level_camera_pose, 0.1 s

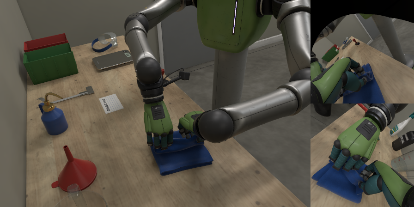R -19 524 539, -5 98 20, 22 20 -95, 4, tips 15 41 122, 20 61 125, 4 61 125, -12 56 121, -28 57 109. L 84 523 539, -4 98 20, 22 21 -95, 5, tips 16 -41 123, 21 -61 125, 4 -60 125, -13 -56 122, -27 -58 109. Camera 1476, -5 58 81, 100 9 0
R495631385495598520522520405004t500500500i500500500m500500500r500500500l500500500 L521631385496598520522521405005t500500500i500500500m500500500r500500500l500500500

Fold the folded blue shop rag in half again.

R494628389495598520522521405000t502514494i499489496m500495498 L520628387496598520522521405000t501486494i500510496m500505498r501503499
